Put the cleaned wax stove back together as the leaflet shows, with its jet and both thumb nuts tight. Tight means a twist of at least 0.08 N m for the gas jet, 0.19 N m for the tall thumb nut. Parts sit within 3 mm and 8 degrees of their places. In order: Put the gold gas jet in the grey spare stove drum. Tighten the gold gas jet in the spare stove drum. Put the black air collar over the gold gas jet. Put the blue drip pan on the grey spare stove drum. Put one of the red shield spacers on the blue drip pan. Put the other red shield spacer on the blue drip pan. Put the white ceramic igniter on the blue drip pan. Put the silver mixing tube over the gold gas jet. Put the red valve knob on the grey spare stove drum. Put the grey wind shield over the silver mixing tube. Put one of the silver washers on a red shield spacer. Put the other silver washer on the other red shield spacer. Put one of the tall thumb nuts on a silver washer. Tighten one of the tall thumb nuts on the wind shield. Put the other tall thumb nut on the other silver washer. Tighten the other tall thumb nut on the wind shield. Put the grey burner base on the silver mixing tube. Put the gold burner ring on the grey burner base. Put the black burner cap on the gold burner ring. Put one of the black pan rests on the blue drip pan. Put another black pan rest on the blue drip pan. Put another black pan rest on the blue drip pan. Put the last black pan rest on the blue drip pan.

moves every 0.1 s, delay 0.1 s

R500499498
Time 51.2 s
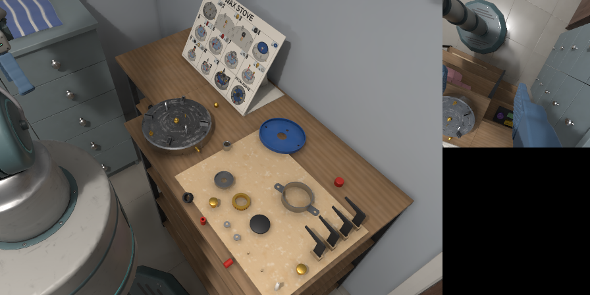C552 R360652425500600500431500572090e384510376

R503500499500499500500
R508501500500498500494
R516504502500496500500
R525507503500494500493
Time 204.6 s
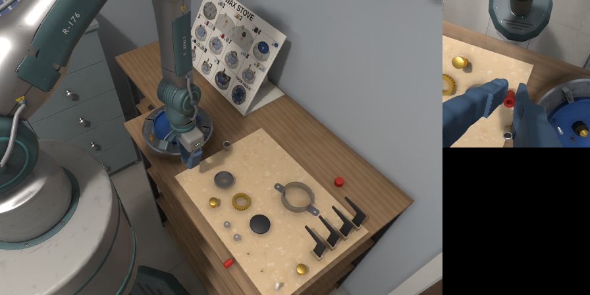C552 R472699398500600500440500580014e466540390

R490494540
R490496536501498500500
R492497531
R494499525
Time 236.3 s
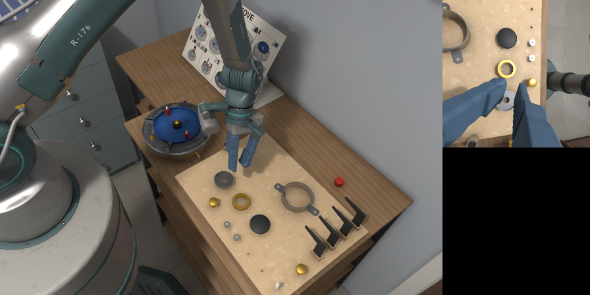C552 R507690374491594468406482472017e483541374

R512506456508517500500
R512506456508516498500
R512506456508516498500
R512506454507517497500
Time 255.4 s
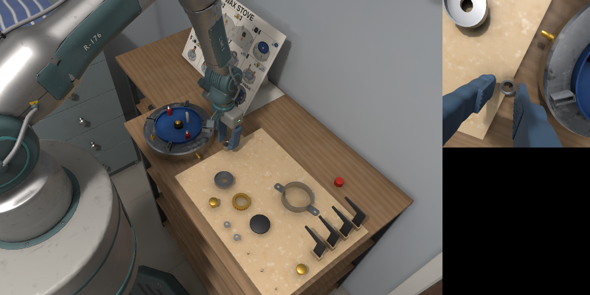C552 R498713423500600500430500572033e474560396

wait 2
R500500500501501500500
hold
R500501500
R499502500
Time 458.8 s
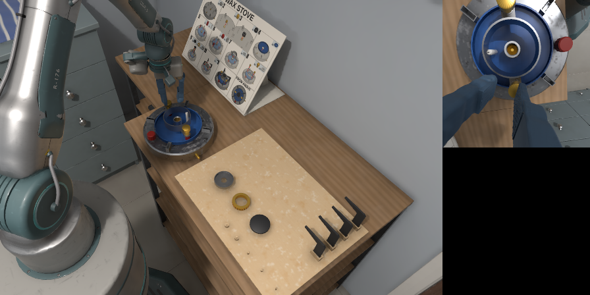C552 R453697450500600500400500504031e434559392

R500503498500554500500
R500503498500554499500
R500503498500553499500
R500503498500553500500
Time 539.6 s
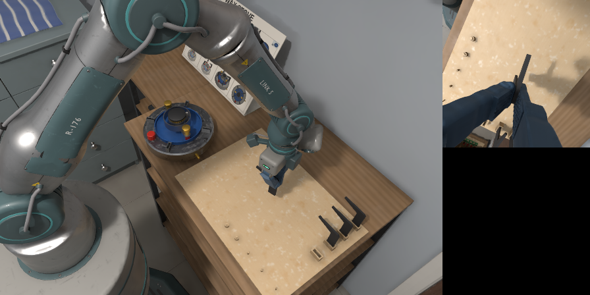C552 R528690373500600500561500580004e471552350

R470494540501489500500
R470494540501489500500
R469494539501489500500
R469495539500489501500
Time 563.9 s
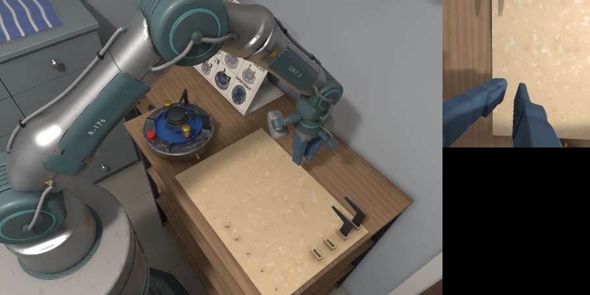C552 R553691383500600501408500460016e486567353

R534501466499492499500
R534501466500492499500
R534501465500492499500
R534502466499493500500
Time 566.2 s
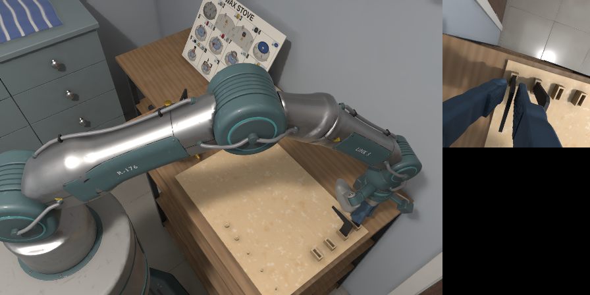C552 R585707352500600500418500442016e505592338

hold
R501499501
R503499503500500500493
hold
hold
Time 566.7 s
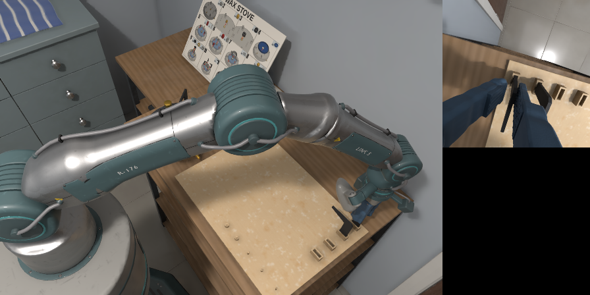C552 R586707353500600500418500442016e505594339

hold
hold
R499498500500500500492
hold
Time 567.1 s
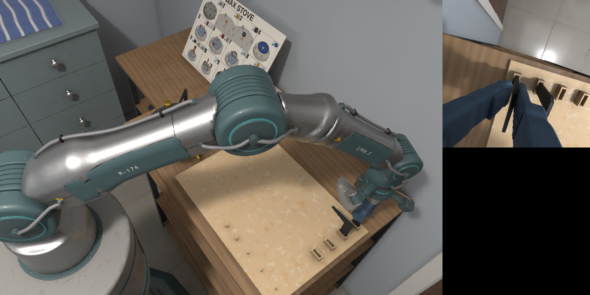C552 R586707353500600500418500442005e505594339

hold
hold
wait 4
R499496500
R498493500
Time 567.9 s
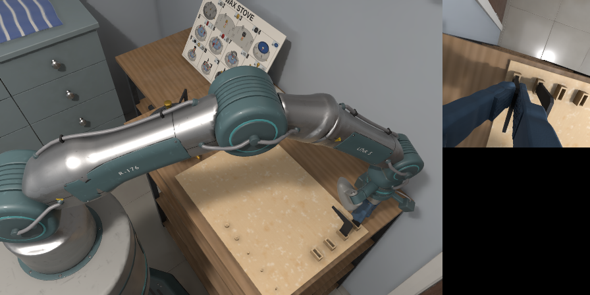C552 R586707353500600500418500442004e505594339

R498488501
R497485501
R496483503
R494482506
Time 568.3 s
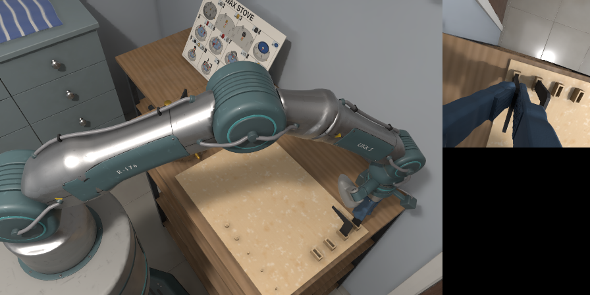C552 R586703353500600500418500442004e504590339

R487481514
R479480524500501500500
R472481531500502500500
R469482534500503500500
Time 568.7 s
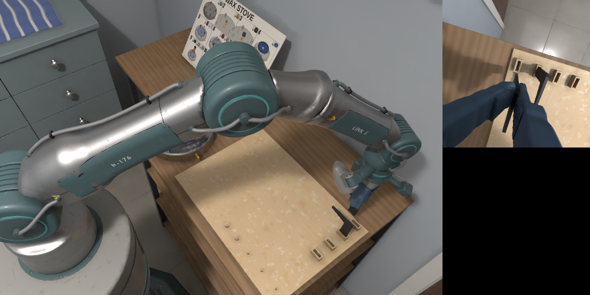C552 R580695361500600500418500443004e498580344

R467484533500503501500
R464486530500504501500
R458489524500507501500
R452492517500509501500
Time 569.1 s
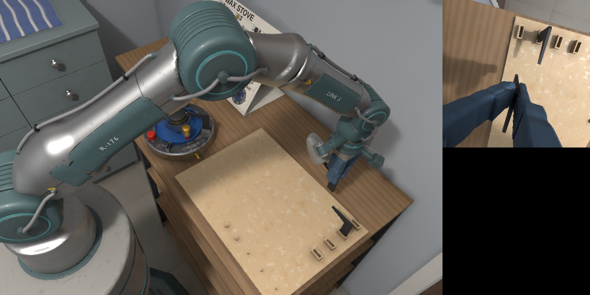C552 R565690375500600500414500448004e489569350

R450495514500510500500
R450497514501511500500
R450497515500512501500
R451497515500512501500
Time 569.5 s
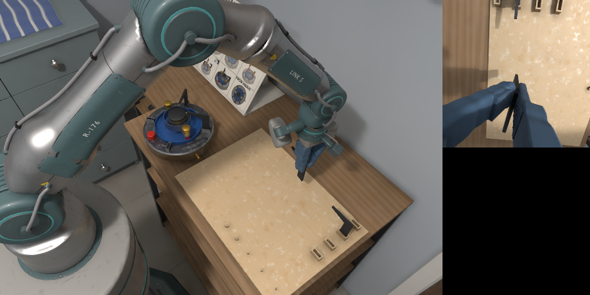C552 R544688381501600500407501463004e478558353

R452496514500511501500
R451496513500511501500
R451496513500511501500
R451496514501511501500
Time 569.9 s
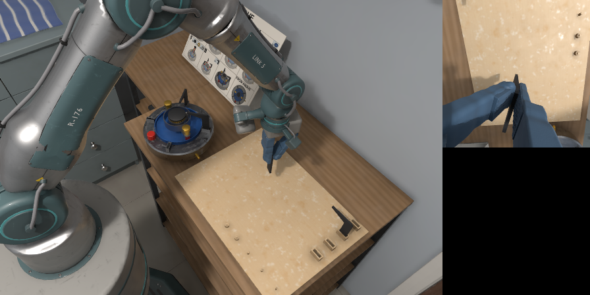C552 R523687387501600499402500479004e467551356

R451497514501511501500
R450498513500512501500
R450499512500512501500
R451499512500511500500
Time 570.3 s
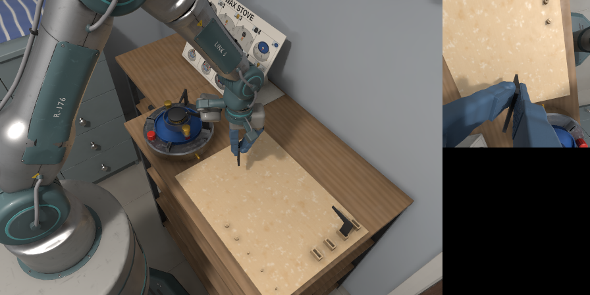C552 R502687393500600500400500497004e456545359

R451499513500511500500
R451498515501510501500
R453498519501509501500
R454499522501507501500
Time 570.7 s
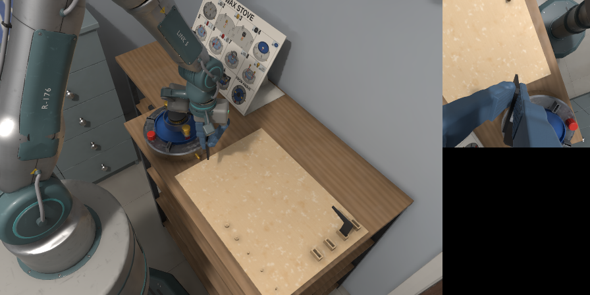C552 R481687399501600500401501513004e445542362

R455500524500505501500
R457501525500504501500
R462503524501503501500
R469506520501503501500
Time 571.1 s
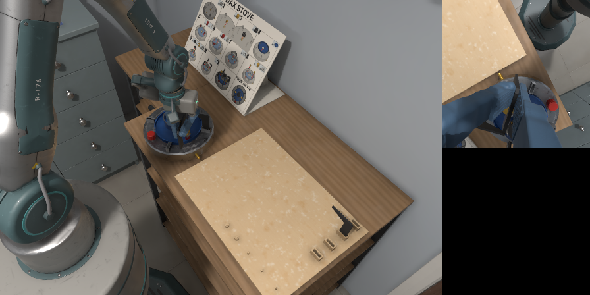C552 R462687409501600499402501521004e436542368

R481509512
R491512506
R497510501
R499506499
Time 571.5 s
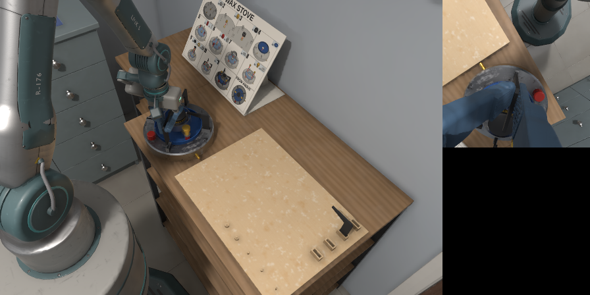C552 R455692414500600499403500523004e435544373

R500502498
R500500499
hold
hold
hold
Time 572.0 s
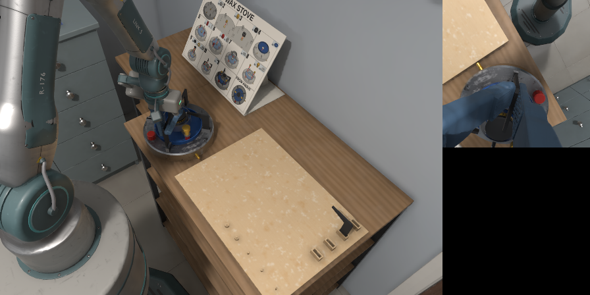C552 R455694414500600500403500523004e436545374

hold
R501499498
hold
R501499498
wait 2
R500500499
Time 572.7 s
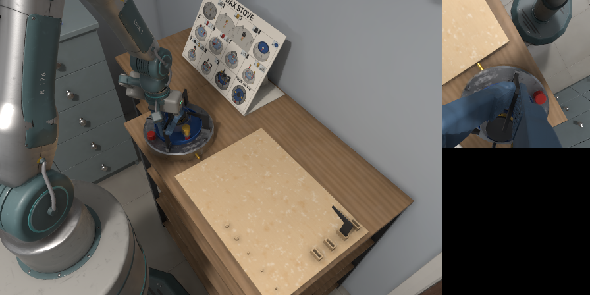C552 R456694414500600500403500523004e436545374

R500501499
R500502500
R500503500
R500504499
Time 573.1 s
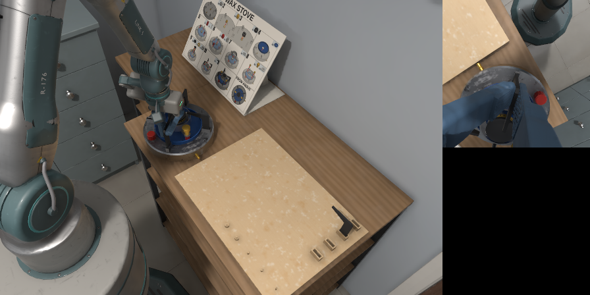C552 R456695414500600500403500523004e437546375

R500503498
hold
R500500498500501499500
hold
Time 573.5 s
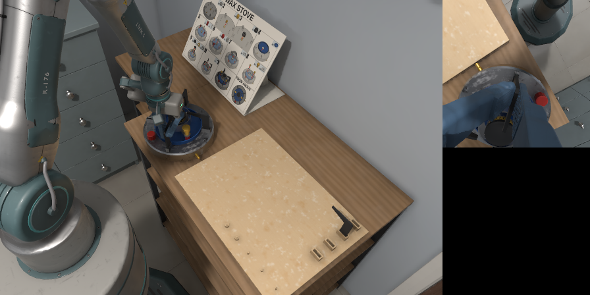C552 R456696414500600500403500523004e437547376

hold
R501501498
R501504498
R501505498500500500500
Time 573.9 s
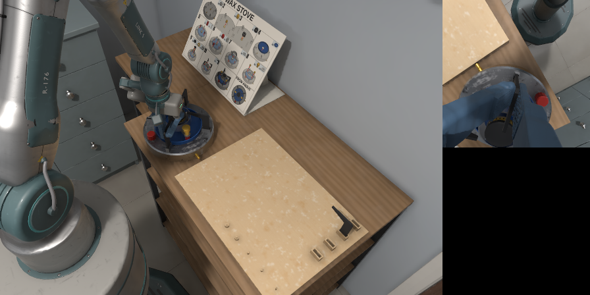C552 R456697414500600500403500523004e438547377

R500505498
R500505499
R500506499
hold
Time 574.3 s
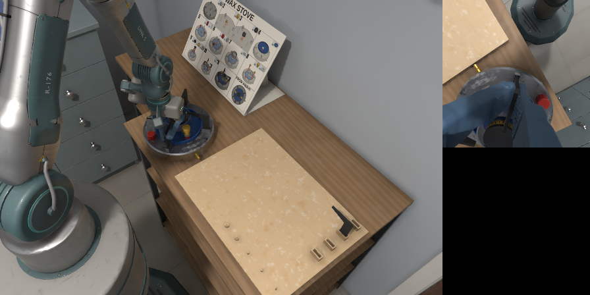C552 R456699414500600500403500523004e438548378

hold
R501503499
R501501499500500500514
R501500499500500500510
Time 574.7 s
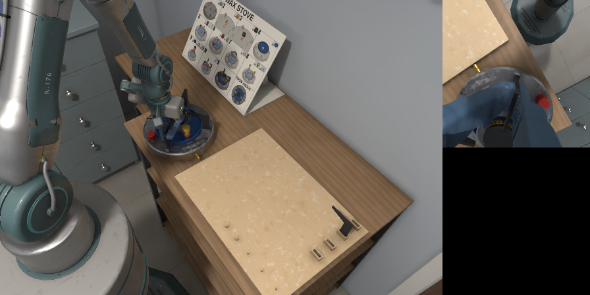C552 R456699414500600500403500523004e438548378

hold
hold
R499498498
hold
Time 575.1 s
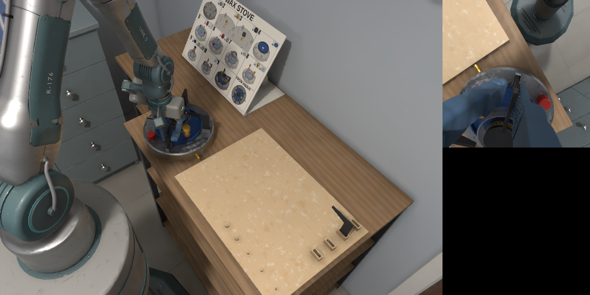C552 R456699414500600500403500523016e438548378

hold
R498498500
R497496500
R497493499
